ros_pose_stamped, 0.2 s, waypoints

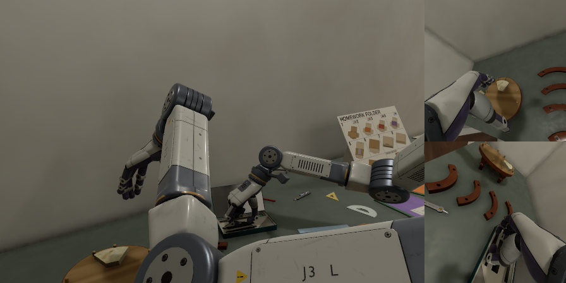R 590 -306 798, 0 1 -100, 67 75 0, 14, tips 17 26 107, 17 68 108, 6 43 74, -10 41 66, -22 39 59. L 649 6 1017, 0 0 -100, -100 0 0, 96, tips 15 12 123, 21 -106 124, 4 -106 125, -13 -107 122, -28 -104 102. Base. Camera 232 476 1296, 48 -84 -26, -87 -49 -4
right_pose: {position: {x: 0.5897, y: -0.3065, z: 0.7981}, orientation: {x: -0.356, y: -0.934, z: -0.003, w: 0.002}}
right_gripper: {position: 0.0143}
right_thumb: {thumb_x: 0.0168, thumb_y: 0.0263, thumb_z: 0.1068}
right_index: {index_x: 0.0171, index_y: 0.0678, index_z: 0.1077}
right_middle: {middle_x: 0.0063, middle_y: 0.0434, middle_z: 0.0740}
right_ring: {ring_x: -0.0102, ring_y: 0.0406, ring_z: 0.0660}
right_little: {little_x: -0.0217, little_y: 0.0391, little_z: 0.0592}
left_pose: {position: {x: 0.6486, y: 0.0057, z: 1.0167}, orientation: {x: 0.707, y: -0.707, z: 0.000, w: 0.000}}
left_gripper: {position: 0.0960}
left_thumb: {thumb_x: 0.0150, thumb_y: 0.0120, thumb_z: 0.1231}
left_index: {index_x: 0.0211, index_y: -0.1056, index_z: 0.1242}
left_middle: {middle_x: 0.0040, middle_y: -0.1062, middle_z: 0.1253}
left_ring: {ring_x: -0.0126, ring_y: -0.1069, ring_z: 0.1215}
left_little: {little_x: -0.0282, little_y: -0.1044, little_z: 0.1022}
base: {forward: 0.0000, left: 0.0000, turn_left: 0.000}

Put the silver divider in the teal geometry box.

right_pose: {position: {x: 0.5523, y: -0.2692, z: 0.8043}, orientation: {x: -0.325, y: -0.944, z: -0.016, w: 0.048}}
right_gripper: {position: 0.0125}
right_thumb: {thumb_x: 0.0170, thumb_y: 0.0275, thumb_z: 0.1062}
right_index: {index_x: 0.0176, index_y: 0.0624, index_z: 0.1057}
right_middle: {middle_x: 0.0063, middle_y: 0.0435, middle_z: 0.0736}
right_ring: {ring_x: -0.0102, ring_y: 0.0406, ring_z: 0.0651}
right_little: {little_x: -0.0214, little_y: 0.0391, little_z: 0.0590}
left_pose: {position: {x: 0.6490, y: 0.0056, z: 1.0164}, orientation: {x: 0.707, y: -0.707, z: 0.000, w: 0.000}}
